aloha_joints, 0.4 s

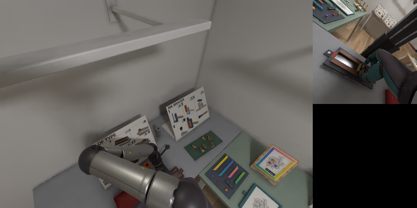R joints -40 94 -44 107 59 63 122, 251 -73 43, -14 -3 -99, -97 -21 14, 13, tips 15 26 124, 15 64 125, 6 45 63, -10 43 56, -22 42 51. Torso joints 876. Base. Camera 17 119 967, 65 -32 -69, -44 -90 0
[-0.703, 1.646, -0.768, 1.867, 1.033, 1.091, 2.137, 0.14, 0.015, 0.026, 0.124, 0.015, 0.064, 0.125, 0.006, 0.045, 0.063, -0.010, 0.043, 0.056, -0.022, 0.042, 0.051, 0.876, 0.000, 0.000, 0.000]

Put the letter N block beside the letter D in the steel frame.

[-0.687, 1.611, -0.721, 1.970, 1.199, 0.929, 1.996, 0.00, 0.015, 0.034, 0.122, 0.016, 0.057, 0.123, 0.006, 0.045, 0.063, -0.010, 0.043, 0.056, -0.021, 0.041, 0.051, 0.879, 0.000, 0.000, 0.000]
